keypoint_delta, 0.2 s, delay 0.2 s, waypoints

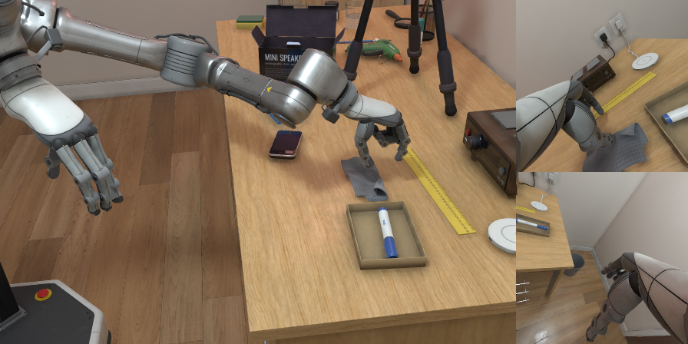R -262 408 627, 0 100 0, 77 0 -63, 104, tips 9 -10 133, 25 112 135, 7 113 135, -11 113 131. L 219 590 941, 15 99 1, -98 15 -10, 25, tips 14 -22 134, 16 -80 135, 7 -47 80, -11 -43 71. Camera 656, -3 54 84, 100 6 0

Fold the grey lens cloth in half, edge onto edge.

R500500500501500500501500500 L507524472461496495471508499t500501500i500499500m500500499r500500499
